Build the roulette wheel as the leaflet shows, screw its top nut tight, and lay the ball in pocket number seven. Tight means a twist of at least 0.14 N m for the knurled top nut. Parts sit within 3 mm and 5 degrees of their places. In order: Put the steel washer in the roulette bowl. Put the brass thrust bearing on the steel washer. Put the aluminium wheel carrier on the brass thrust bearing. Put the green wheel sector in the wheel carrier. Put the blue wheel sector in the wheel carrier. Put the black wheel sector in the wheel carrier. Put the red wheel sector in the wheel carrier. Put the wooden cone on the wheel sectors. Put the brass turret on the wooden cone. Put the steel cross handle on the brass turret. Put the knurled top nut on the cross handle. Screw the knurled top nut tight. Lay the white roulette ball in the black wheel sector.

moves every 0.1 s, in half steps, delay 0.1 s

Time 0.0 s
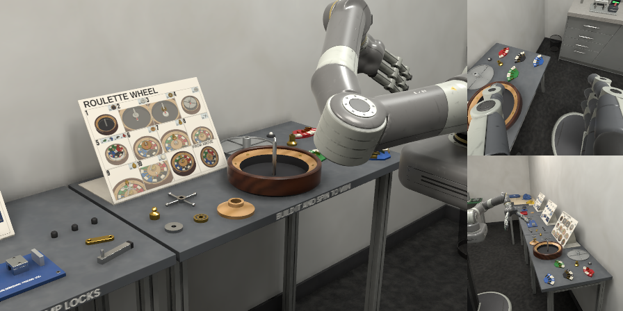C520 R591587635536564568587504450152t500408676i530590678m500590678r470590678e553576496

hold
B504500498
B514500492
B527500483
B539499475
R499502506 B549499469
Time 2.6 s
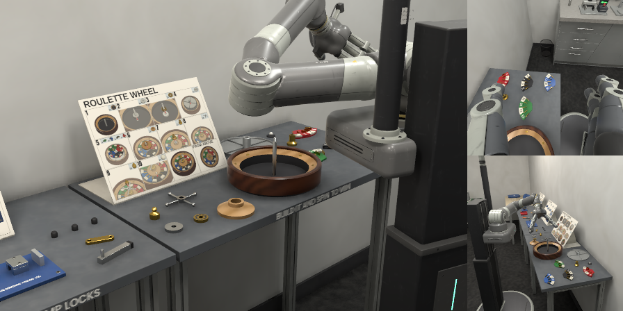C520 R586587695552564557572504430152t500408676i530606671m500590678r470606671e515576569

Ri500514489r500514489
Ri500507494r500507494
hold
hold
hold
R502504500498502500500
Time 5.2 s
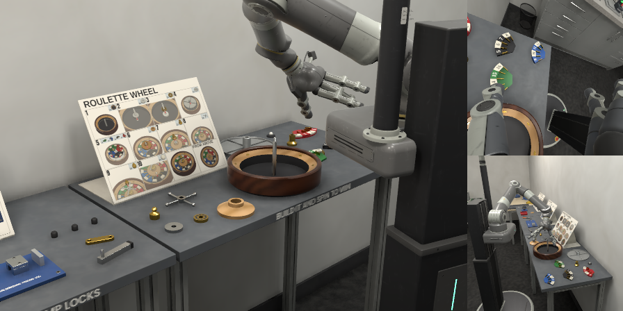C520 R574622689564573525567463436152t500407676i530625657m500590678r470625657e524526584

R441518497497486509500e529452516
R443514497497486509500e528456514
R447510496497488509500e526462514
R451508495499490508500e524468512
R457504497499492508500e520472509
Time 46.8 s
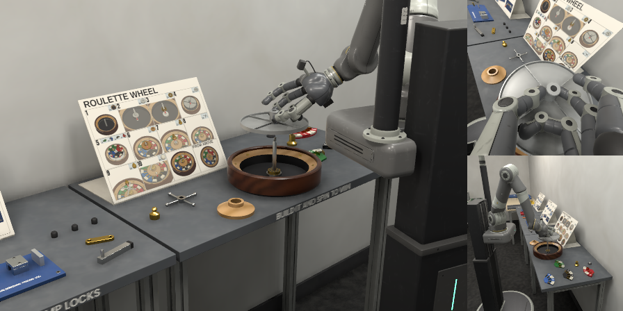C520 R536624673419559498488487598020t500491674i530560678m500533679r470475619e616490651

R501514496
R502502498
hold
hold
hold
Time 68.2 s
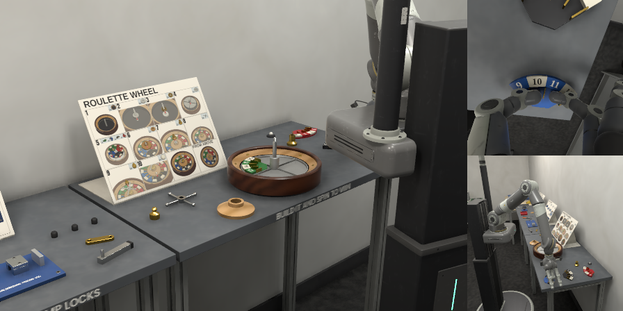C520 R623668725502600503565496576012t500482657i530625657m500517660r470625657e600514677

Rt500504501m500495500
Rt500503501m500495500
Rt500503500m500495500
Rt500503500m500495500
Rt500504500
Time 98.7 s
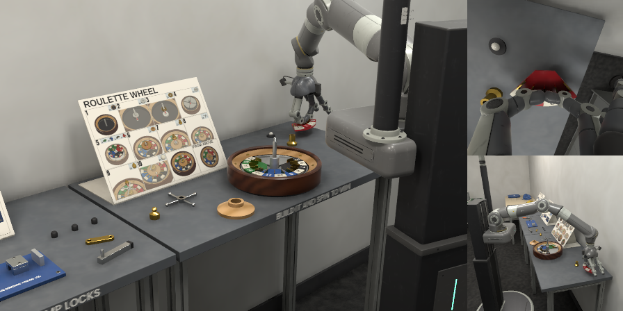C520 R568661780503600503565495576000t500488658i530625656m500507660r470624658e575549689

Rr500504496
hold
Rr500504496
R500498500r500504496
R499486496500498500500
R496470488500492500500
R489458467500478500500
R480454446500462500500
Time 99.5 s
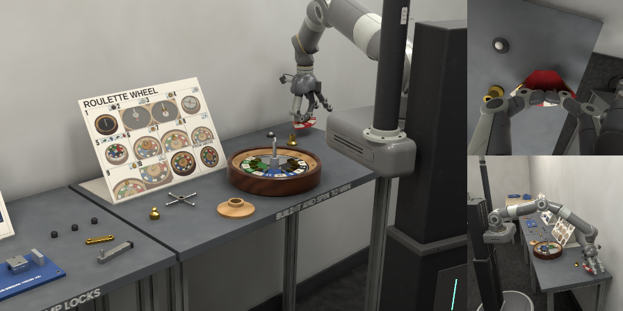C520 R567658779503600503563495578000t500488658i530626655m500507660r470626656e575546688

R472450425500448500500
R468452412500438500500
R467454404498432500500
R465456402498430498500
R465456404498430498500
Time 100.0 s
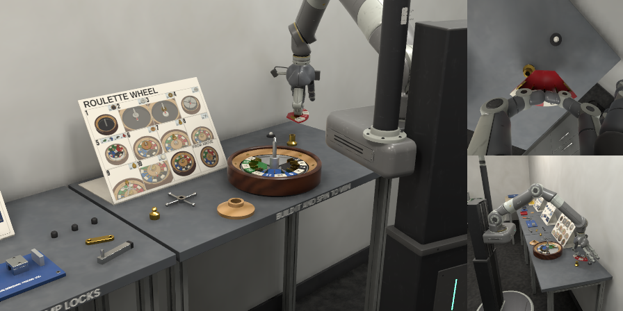C520 R560645759500600506516495599000t500488658i530626655m500507660r470626656e575520675

R465456404498432498500
R467458404498432498500
R467458404498432498500
R465460402498430500500
R465464402498430500500
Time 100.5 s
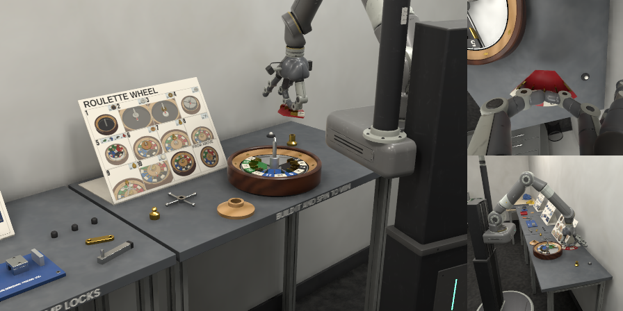C520 R550633732498600505451494587000t500488658i530626655m500507660r470626656e580500658

R464472400498430498500
R462480401498430498500
R462492401498432498500
R465500402498436498500
R469512418498446500500
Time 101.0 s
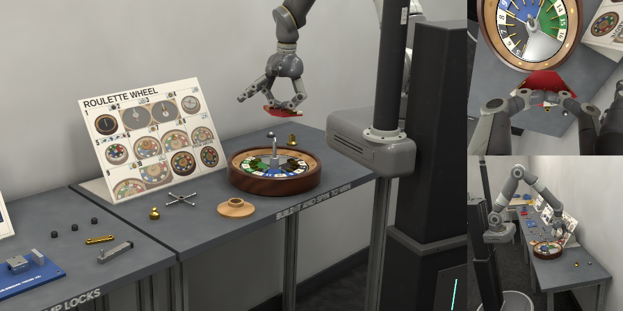C520 R540626704495600503407494537000t500488658i530626655m500507660r470626656e585489644

R476522437498458500500
R486528464498476500500
R494526485498490500500
hold
R500502500
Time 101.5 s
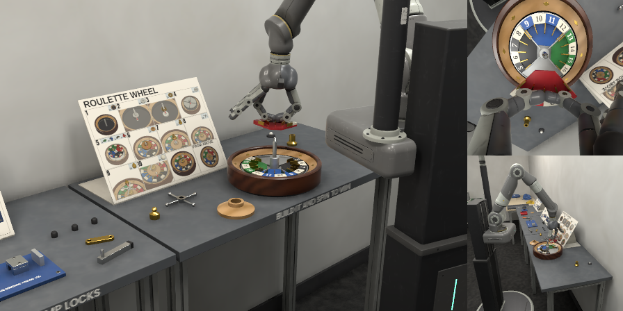C520 R535632689495600501400495504000t500488658i530626655m500507660r470626656e584488642

hold
hold
hold
R500514502
R500530500504500497500
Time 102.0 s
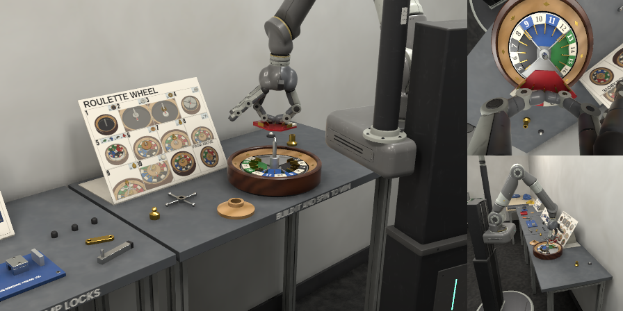C520 R535633689495600501400495504000t500488658i530626655m500507660r470626655e584489643

R500548500508500497500
R498560500508500497500
R500566498508502497500
R500566500508500497500
R500558498506500497500
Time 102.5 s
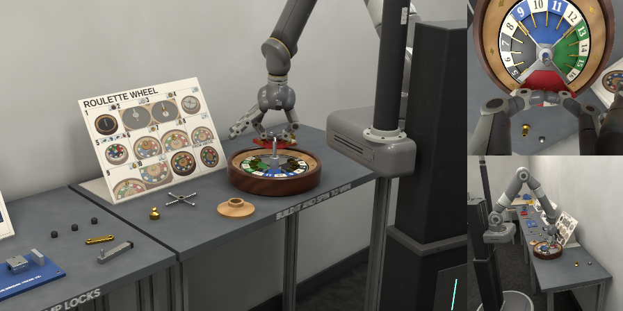C520 R535648690498600506400497505000t500488658i530626655m500507660r470626655e576494648

R500546498506500499500
R502532498
R502522500
R500512498500500500500
R499504496
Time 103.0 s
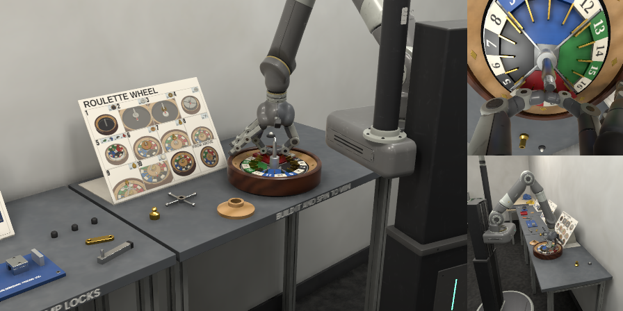C520 R535658689499600509400498505000t500488658i530627655m500507660r470626655e567501652

R502502498494500503500
R502504502488500504500i500499502
R503506504488500504500
R501504504491500505500i500499501
Ri500501499m500478485
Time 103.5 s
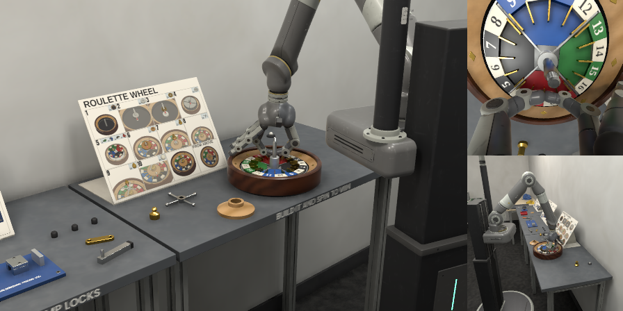C520 R535660689496600502400496505000t500488658i530626655m500507660r470626655e572502657

Ri500504496
Ri500504496
Ri500501499
Ri500499501
Rt500493500i500496504m500509499r500499501
Rt500492501m500510500
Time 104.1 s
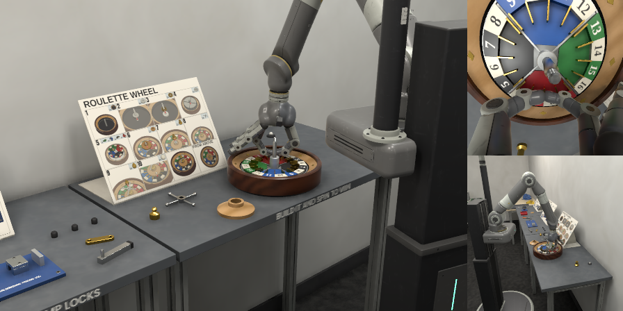C520 R535660689495600501400494505000t500488658i530628654m500507661r470626655e574503659

Rt500492500m500511500
Rm500506501r500499500
hold
Rt500499500r500501499
Rr500505496
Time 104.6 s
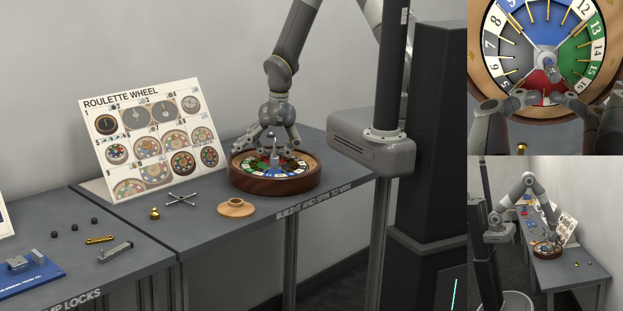C520 R535659689495600501400495505013t500481657i530625657m500517660r470622660e574503659

Rt500500501r500505496
Rr500502498
hold
Rr500501499
hold
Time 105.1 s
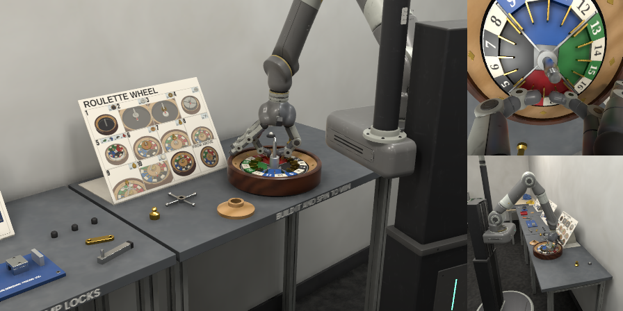C520 R535659689495600501400495505013t500481658i530625657m500517660r470623659e574503659

hold
R500484500t500490502m500508500
R500462498t500479501m500517500
R499436496t500481501m500517501
R496416488498502500500t500489500
R487408466498510498500
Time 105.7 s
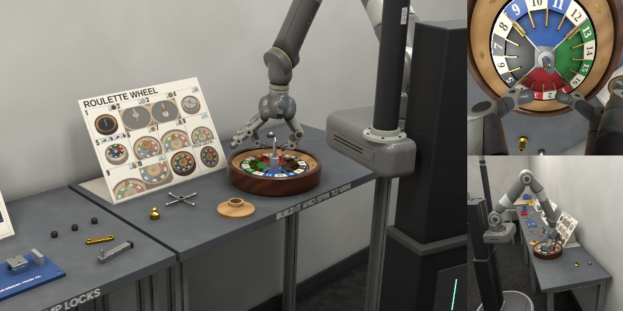C520 R535651689494600501400494505041t500466659i530625657m500531661r470623658e578498654

R474410439498520498500
R465424416500526498500
R459444403500528498500t500500501
R456476396498530498500
R455506394496532499500
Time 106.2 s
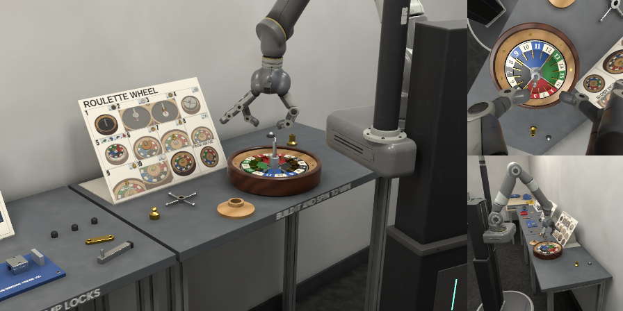C520 R528630671495600502403495524050t500462659i530625657m500535661r470623658e582485633

R458532395498530498500
R458546397498528498500
R458554397498528500500
R458556401500528500500
R461556403500526500500
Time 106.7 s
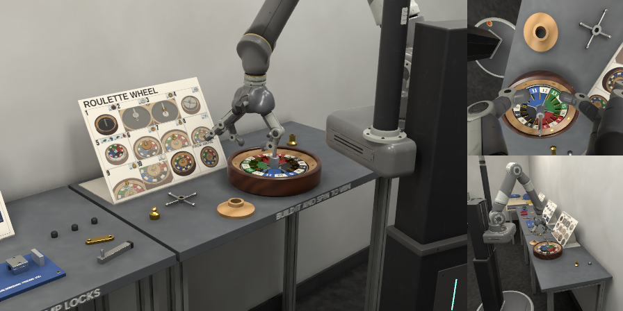C520 R516638643497600501414497551050t500462659i530625657m500535661r470624658e570487624

R461556407498524502500
R468556422498520502500
R477554441500516500500
R487544466500510500500
R494530485
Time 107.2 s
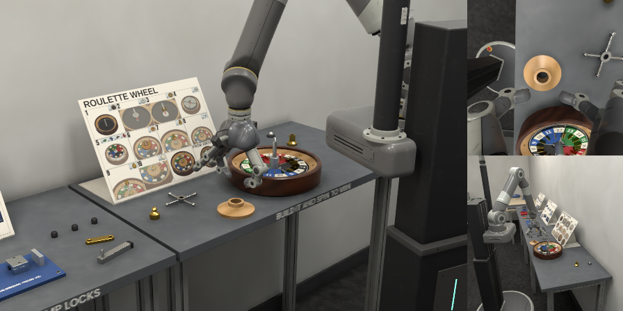C520 R507654620499600502427498568050t500462659i530625657m500535661r470624658e550496614

R499516496
hold
hold
hold
hold
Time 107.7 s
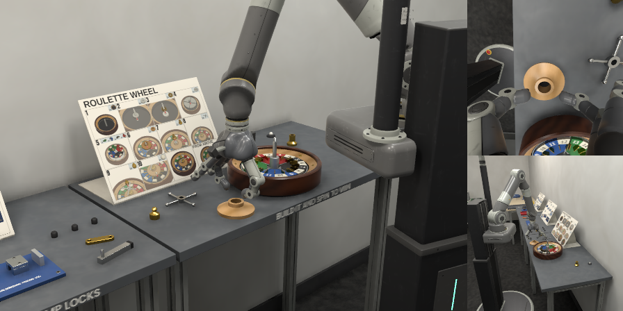C520 R506658618498600502428498569050t500462659i530625657m500535661r470624658e546499613

R502512502
R502524500
R500532500
R500534500
R500528500
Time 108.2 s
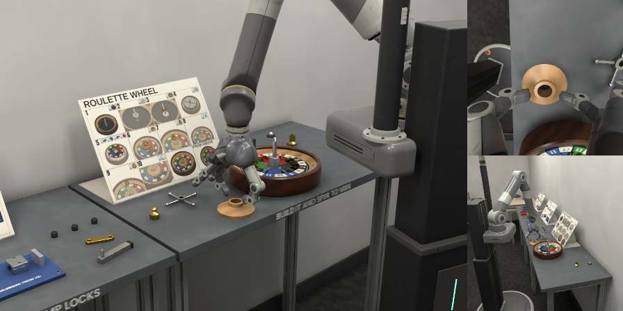C520 R506664618499600502428498569050t500462659i530625657m500535661r470624658e543502613

R500520500
R500510500
hold
hold
Rt500505499m500495499r500501499
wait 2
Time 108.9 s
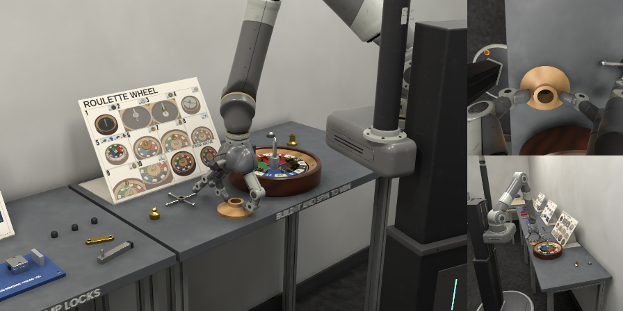C520 R506667618499600502428498569048t500463659i530625657m500535661r470623658e539505614

Rm500494500
Rt500504500
Rt500507500m500494500
Rt500506500m500494499
Rt500501500m500498499
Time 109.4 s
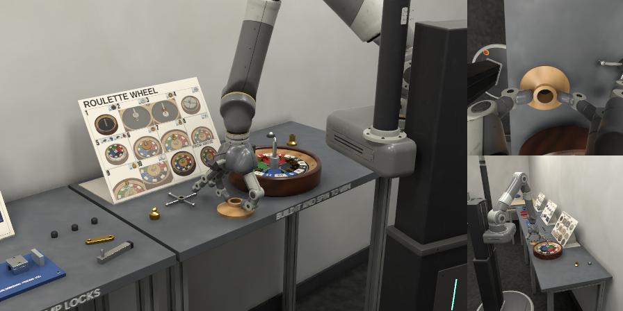C520 R506667618498600502428498569040t500468658i530625657m500531661r470623659e540505613

Rt500501499i500499501m500494497r500501499
Rt500503498i500495504m500490496r500497502
Rt500505498i500491508m500488495r500493506
Rm500489496r500492506
Ri500492506r500494505
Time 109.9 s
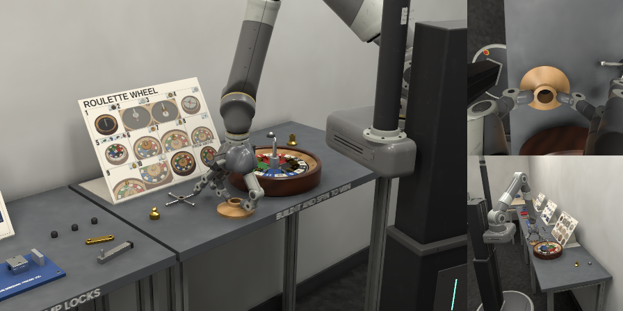C520 R506667618498600502428498569037t500469657i530619662m500529660r470616665e539505614

Rt500505499i500492506r500495504
R502498500i500492506r500494504
R502490500i500492505r500496502
R500480500t500506499i500497502
R500468500
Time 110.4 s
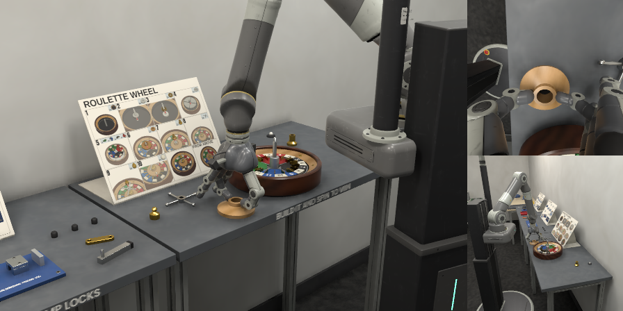C520 R506666618498600502428498569036t500469657i530606671m500528660r470604673e540504614

R500468500t500506498i500498501
R500474500i500498501m500490497
R500484500
Ri500497501
hold
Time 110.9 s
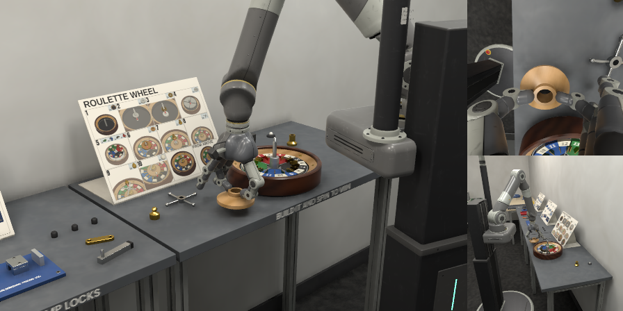C520 R506660618498600502428497569036t500469658i530605672m500528660r470602674e545499613

Ri500496502
Ri500495502
hold
Ri500496502
R502490502i500497501
R505476505
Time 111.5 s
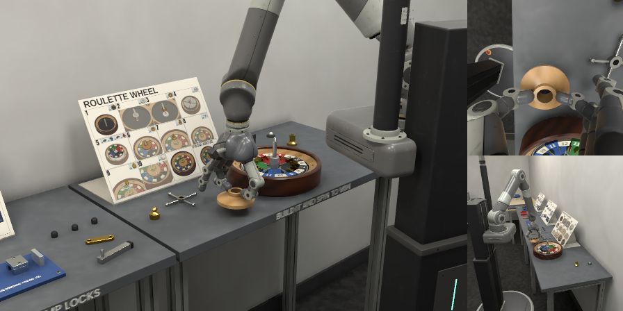C520 R506659618498600502428498569036t500469658i530597675m500528660r470602674e545499613

R511458521500502500500
R520446539500504500500
R530438560500504500500
R540434577500506498500
R544432586498506498500
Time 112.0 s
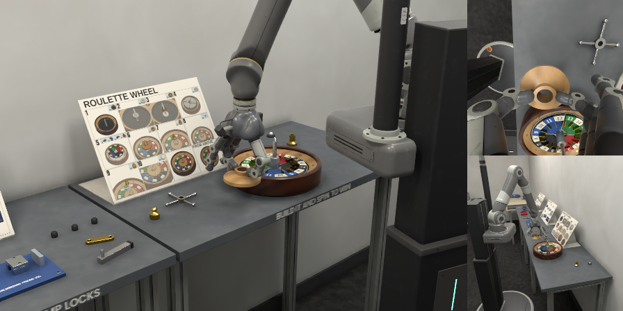C520 R511646628498600502429497571036t500469658i530595676m500528660r470602674e557491616

R546434588498506498500
R546438590500506498500
R547442592502506498500
R549450594500508498500
R551464597500508498500
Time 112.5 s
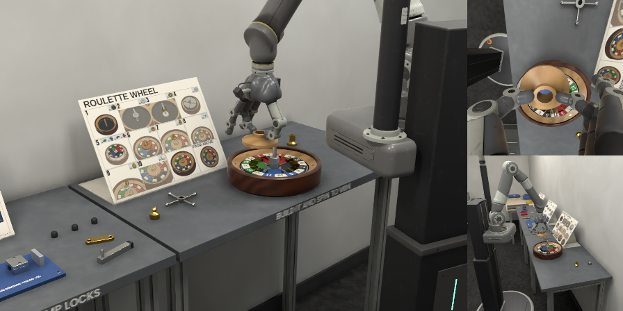C520 R524629653498600501434498575036t500469658i530595676m500528660r470602674e577483621

R547486594500506498500
R539508579500504498500
R527524555502504498500
R514530526
R505522507
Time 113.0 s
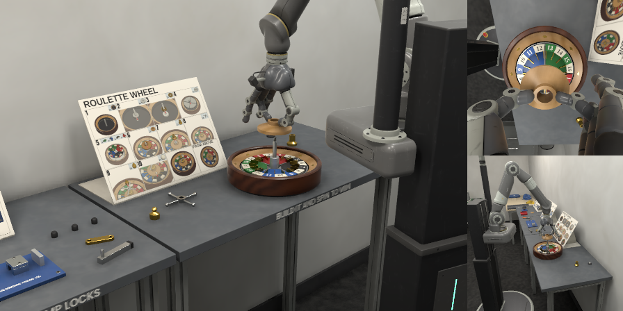C520 R534629674499600501438499578036t500469658i530595676m500528660r470602674e581484628

hold
hold
R500500498
hold
hold
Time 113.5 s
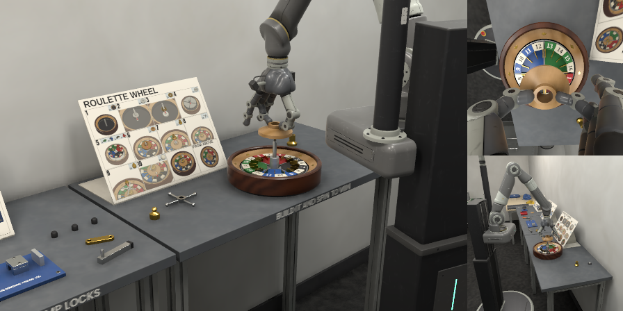C520 R534631674500600501438499578036t500469658i530595676m500528660r470602674e579485630

hold
R500516500
R500534500
R500548500e469520523
R500554500e464524528
R500554500e468524529
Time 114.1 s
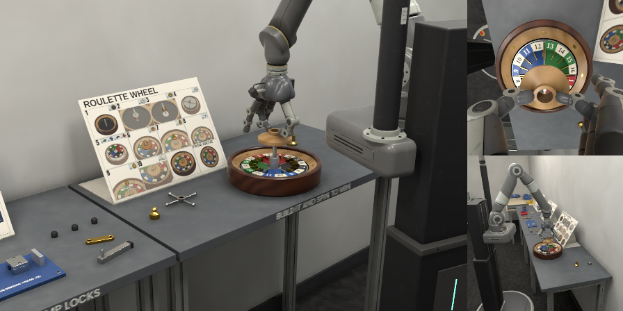C520 R534638674500600501438499578036t500469658i530595676m500528660r470602674e575487633

R500548500e474524526
R500534500e480518517
R500520500
R502516500
R502518500t500507497m500491497
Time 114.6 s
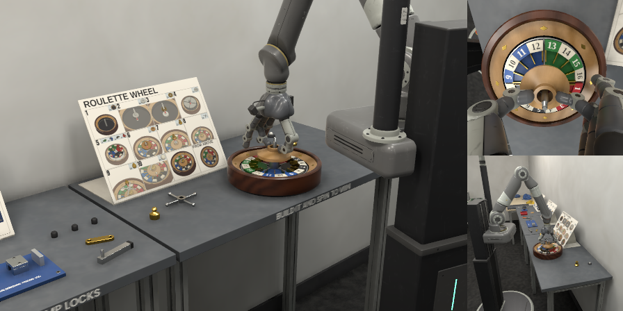C520 R534649674500600501438499578036t500469658i530595676m500528660r470602674e568493640

R500520500
R500522500
R500522500
R502520500
R500512500
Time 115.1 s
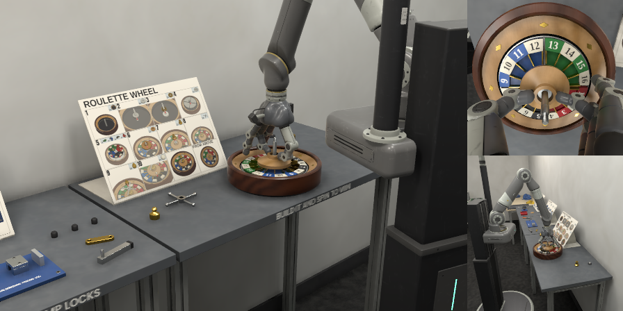C520 R534655674500600501438499578036t500469658i530595676m500529660r470602674e565497643

hold
hold
hold
Rt500503499m500495499r500503498
Rt500500501m500499500r500501500
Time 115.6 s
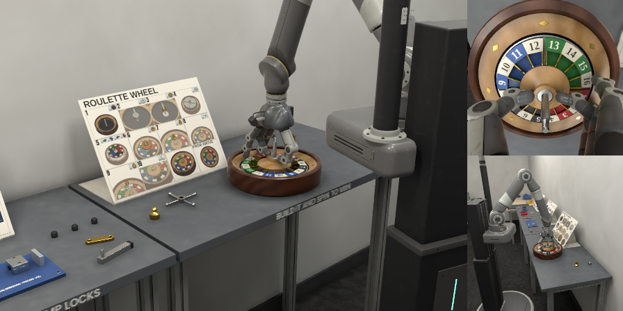C520 R534657674500600501438499578036t500469658i530595676m500529660r470602674e564498644

Rt500498500m500501500
Rt500497499m500502499
Rt500496500m500503499
Rt500495502i500509496m500506501r500507496
Ri500519490m500505501r500513491
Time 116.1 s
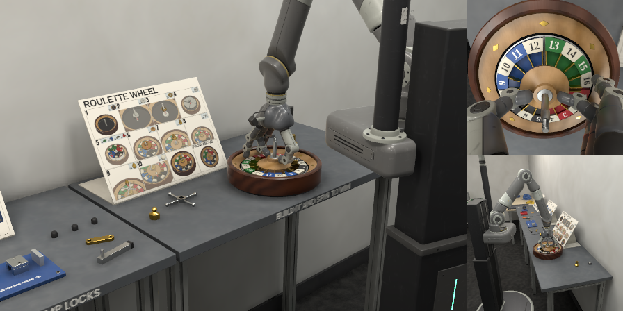C520 R534657674500600501438499578043t500466658i530595676m500532660r470602674e564498644

Ri500520488m500503501r500511492
Rt500499500i500516489r500510492
Ri500512491r500511491
Ri500508493r500510492
Ri500505496
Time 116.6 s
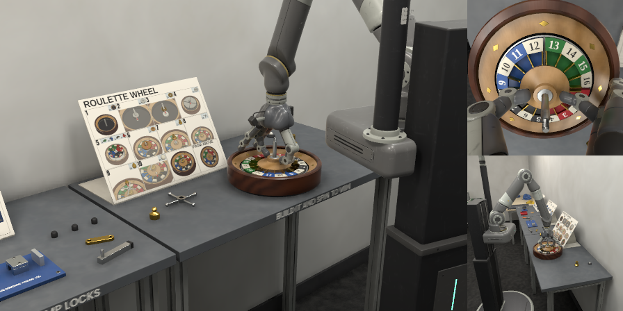C520 R534657674500600501438499578050t500463659i530622660m500536662r470620661e564497644

Rr500503497
R500492500t500496507i500504496m500508513
R500478500t500489516i500502498m500509515r500501499
R505462503500502502500i500502498
R512450512501504506500m500503505
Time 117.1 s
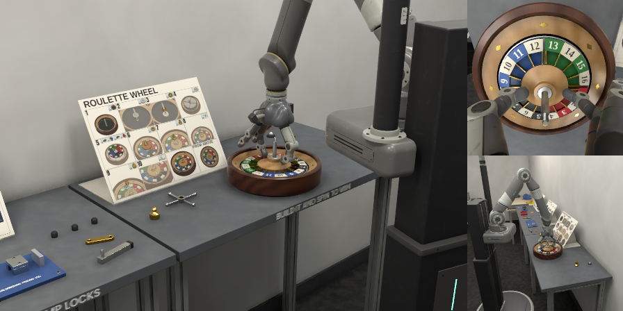C520 R534653674499600502438498578066t500455670i530622659m500545675r470624657e565496642

R524456527502508510500t500497503m500501502
R537476545500516516500e556482512
R547492555501520522500t500502499e561492527
R547496557501518522500t500502499e566496534
R546496552501518520500e569500538
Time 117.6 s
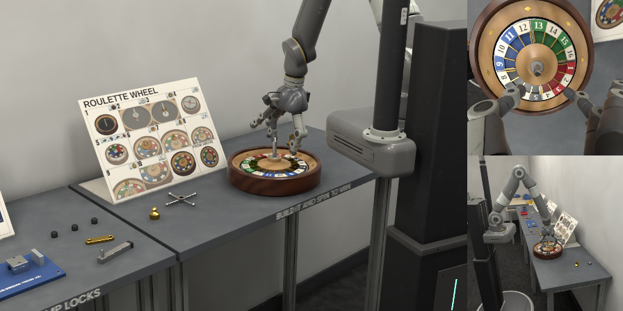C520 R543646684486599504449489585072t500451676i530623659m500546678r470625657e580490643

R542500548501518520500e571504540
R540502547501516520500e573510539
R538502551499516520500e577514541
R537502555497518523500e579520540
R535502557498518525500e579524538
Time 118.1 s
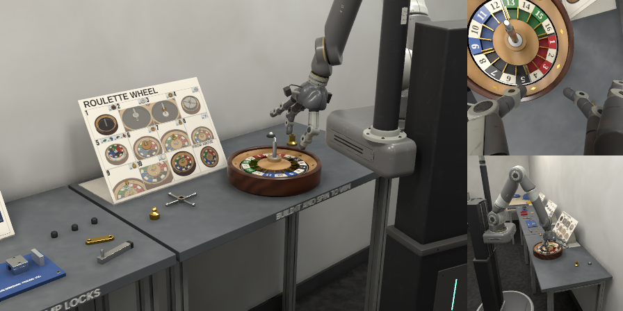C520 R553645698469595508466481592071t500452675i530623659m500546678r470625657e598492653

R534502566496520527500e575530541
R530504588495524535500e585546554
R521508608492528540500e591564563
R508510616490528542500e581576564
R495512614488526542500e566584563
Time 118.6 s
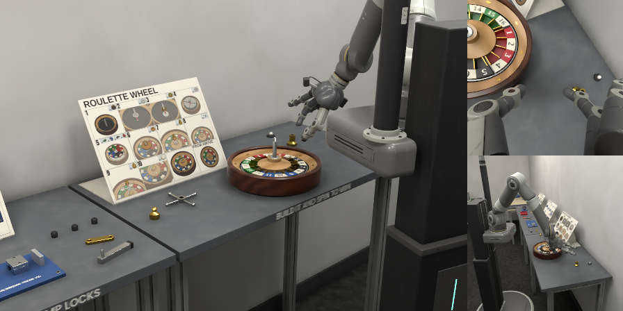C520 R560646722444582512494481598071t500452675i530623659m500546678r470625657e619503666

R489514609488524540500
R487518601487522536500
R489526585489518532500
R491532562493512523500
R493532533496506513500
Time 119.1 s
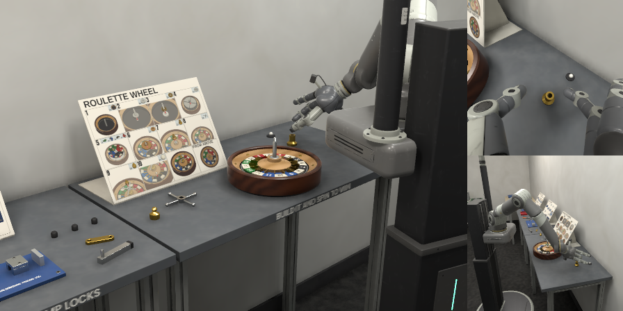C520 R557651749423562517517495598071t500452675i530623659m500546678r470625657e631526682

R496524511499504506500
R496512501
hold
hold
hold
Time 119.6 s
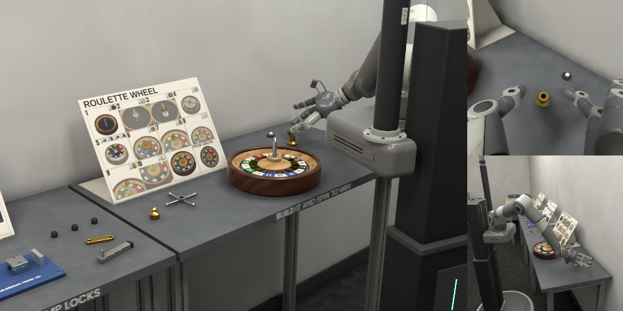C520 R557655752421558518520497598071t500452675i530623659m500546678r470625657e633535686

R500514498
R500526498
R500534500
R498536500
R500530500
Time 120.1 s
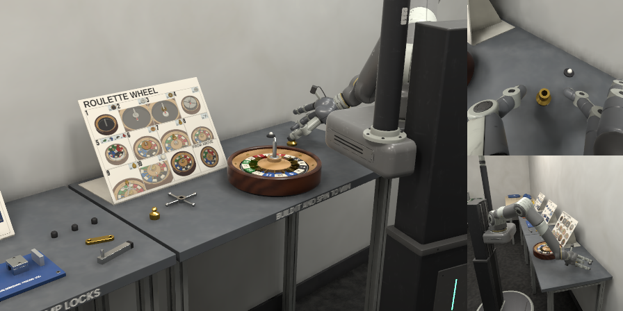C520 R557661752421559518520497598071t500452675i530623659m500546678r470625657e634538687

R500520500
R500510500
hold
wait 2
Rt500513501i500504496m500493501r500502499
Rt500512502m500494502
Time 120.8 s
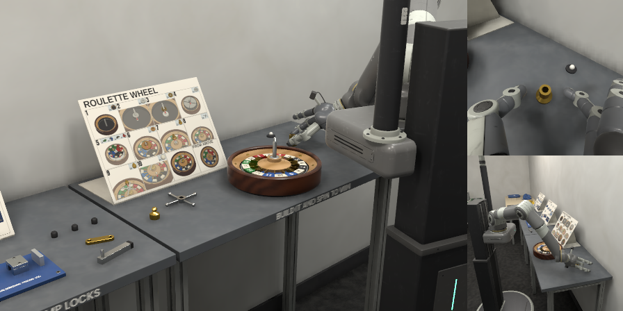C520 R556665752421559518520496598071t500452675i530623659m500546678r470625657e634543689

Rt500512502m500494502
Rt500513500i500504496m500492501r500501499
Rt500515499m500491500
Rt500514499m500491500
Ri500504496m500491499
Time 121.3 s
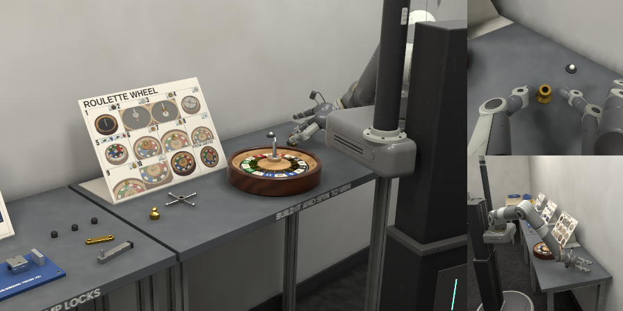C520 R556665752421559518520496598042t500470677i530623658m500535680r470626656e634542689

Rm500491499
Ri500504496m500491499
Ri500504496m500491499
Rt500502499i500504496
Ri500504496
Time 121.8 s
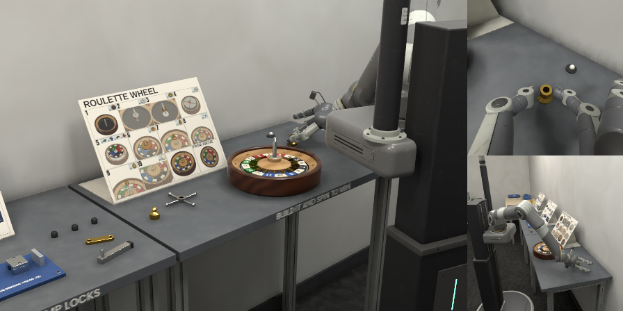C520 R556665752421559518520496598020t500479676i530624657m500522678r470627655e634542689

Rt500503499i500504496m500495499
Rm500493499
R500498500m500491498
R500490500m500490498
R500482498
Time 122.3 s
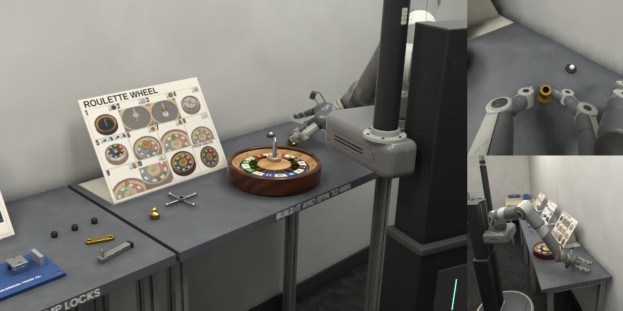C520 R556665752421559518520496598017t500479676i530626656m500519679r470627655e634542689

R500474498m500491497
R500468500
R500470502
R500478500
hold
